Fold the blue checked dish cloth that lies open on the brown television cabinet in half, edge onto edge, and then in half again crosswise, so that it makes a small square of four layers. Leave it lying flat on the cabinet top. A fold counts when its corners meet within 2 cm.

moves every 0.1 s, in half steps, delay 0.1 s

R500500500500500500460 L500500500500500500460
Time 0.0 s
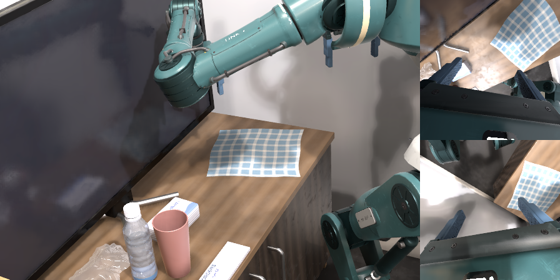C532 R569672606500600500404500472110e638648613 L473682591500600500596500527110e472633516

R496500504500502500460 L507500499500502500460
R490502512500504500460e495488507 L521502497497504500460
R479504524500510500460e491472517 L544502492494510500460
R467508538500516500460e486458523 L567504490492516500460
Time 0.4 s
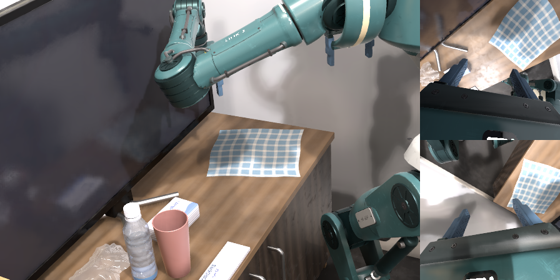C532 R567673607500600500403500475085e637647614 L476682590500600498597500525084e472633516

R455510549500520500460e476448524 L585506490490520501460
R449510557500524500460e465450518 L595506489489520499460e507514531
R445512561500524500467e456464505 L598506486489522499468e504504537
R445514561501524501500 L598506486489522499500e502500544
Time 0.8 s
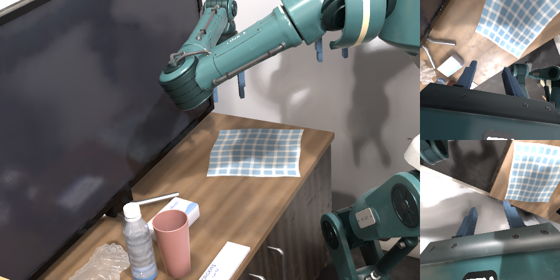C532 R557675618500600500400500490049e632637618 L494683588499600491599502511048e474637521

R446520560501524501500 L598506486487522498500e506500554
R449528557501524501500 L598504486487522498500e508496563
R452534552501522501500 L596504486487522498500e514500566
R460536545501518501500 L588506487489520499500e520504566
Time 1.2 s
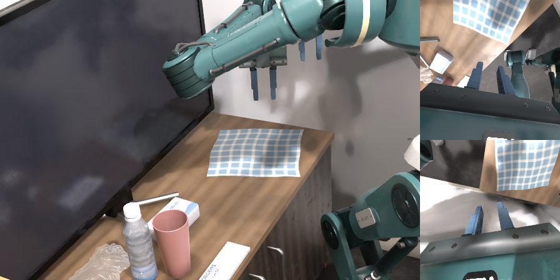C532 R545680630500600500400500508029e620632615 L516685586498598482600501494030e475637532

R470532533500512500500 L571504489492516500500e517500557
R479522522501508501500 L548502494494510500500e511494542
R487512512501504501500 L527502497496506498500e506492524
hold
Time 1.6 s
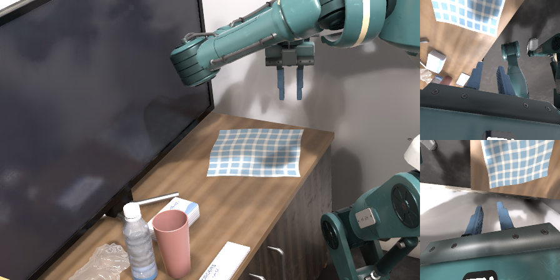C532 R539686636500600500401500517029e610629610 L529685584495597477599501484030e478637544

hold
L500500500
hold
R501504501 L500502500
R501512501e501514501 L500512500e500512500
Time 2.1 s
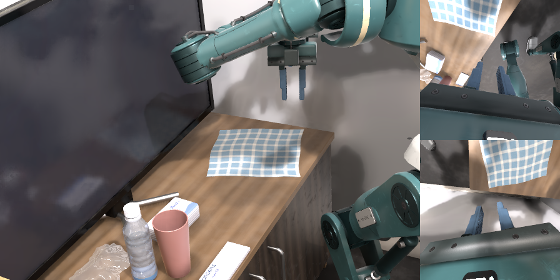C532 R539686637500600500401500517029e609629610 L530685584496597476599500483030e478636545

R500524500e501526501 L500526500e500526500
R500536500e500538500 L500536500e500538500
R500544500e499542499 L500544500e499542499
R500552500e499546499 L500550500e500544497
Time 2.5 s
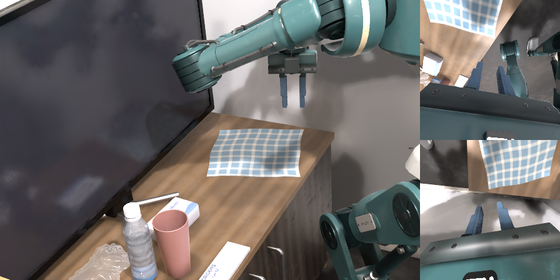C532 R539692637500600500401500517029e609634610 L530692584496597476599500483030e478641545

R499550499e499544499 L500550500e500544497
R499544499e499542499 L500544500e501542499
R500538500e500540500 L500538500e500540500
R500538500e501540501 L500538500e500540500
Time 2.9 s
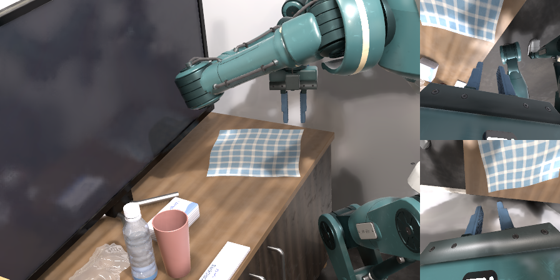C532 R539702637500600500401500517029e609643609 L530702584496597476599500483030e478650545

R500540500e501542501 L500542500e499540499
R500542500e500542500 L500542500e499542499
R500544500e500542500 L499542501e500542500
R500542500e500542500 L500542500e500542500
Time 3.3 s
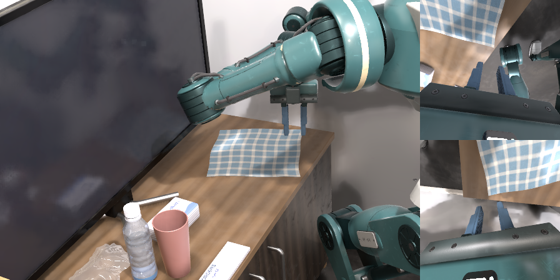C532 R539711637500600500401500517029e609652609 L530711584496597476599500483030e478659545

R500540500e500542500 L500540500e500542500
R500540500e500542500 L500540500e500542500
R500542500e500542500 L500542500e500542500
R500540500e501542501 L500540500e500540500
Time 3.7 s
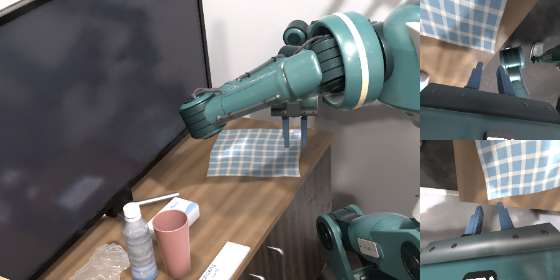C532 R539720637500600500401500517029e609661609 L530720584496597476599500483030e478668545

R500540500e501540501 L500540500e500540500
R500536500e501538501 L500536500e500540500
R500526500e503534503 L500526500e499534501
R500512500e501520501 L500514500e499520501
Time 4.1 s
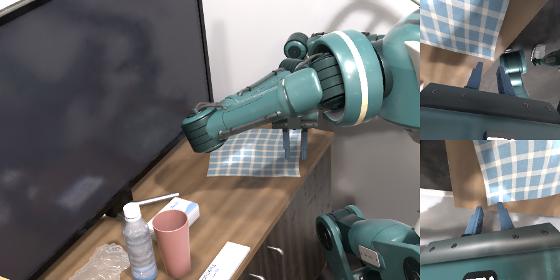C532 R539729637500600500401500517029e609670609 L530728584496597476599500483030e478677545

L500504500
hold
hold
hold
hold
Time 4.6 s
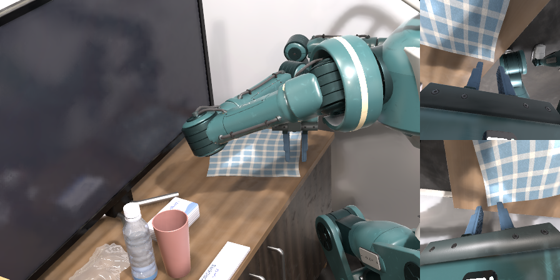C532 R539729637500600500401500517029e609672610 L530729584496597476599500483030e478680545

R500512500 L500512500
R500526497 L500528500
R500534494 L499538499500498500500
R499534496 L499538499
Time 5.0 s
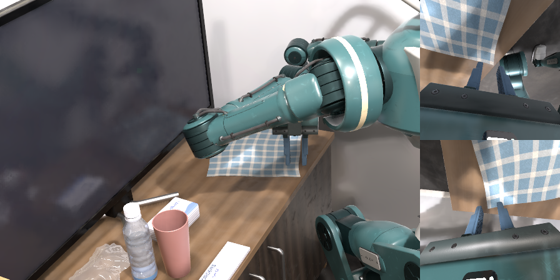C532 R539733636500600500401500517029e609673609 L530733584496597476599500483030e478681545

R499528499 L499530499
R499520499 L500522500
R500514500 L500514500
L500510500
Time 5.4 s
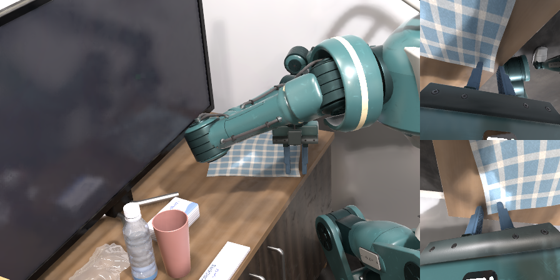C532 R539737636500600500401500517029e608675607 L530738584496597476599500484030e479683544

L499508499
R501510499500500497500
hold
R501508499499500499500
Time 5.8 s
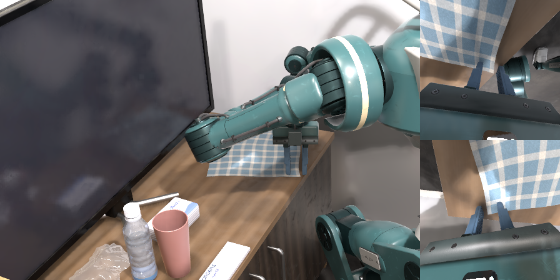C532 R539737636500600501401500516029e608675607 L530738584496597477599500484029e479683544

hold
hold
R501508499499500499471 L500508500499500499471
hold
hold
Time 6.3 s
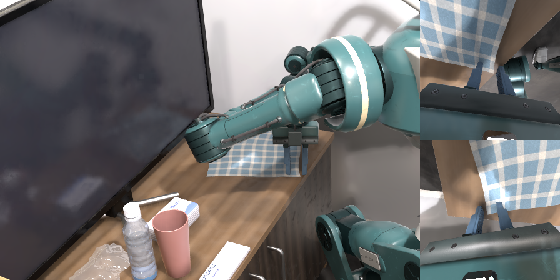C532 R538737636499600501401499516023e608675607 L530738584496597476599501484027e479683544

hold
hold
hold
R504506499 L499506496
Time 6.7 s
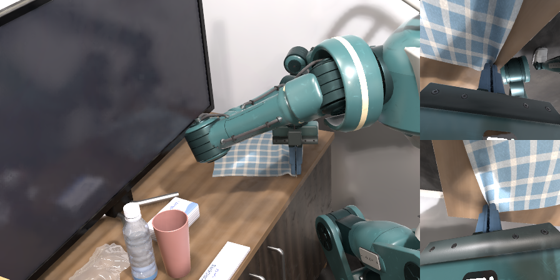C532 R538737636500600501401500516002e608675607 L530738584496597477599500484002e479683544

R509498492 L500498492
R514486482 L501484486
R518466470499502499500 L501466477500502500500
R527452459497506500500 L501452472500506500500
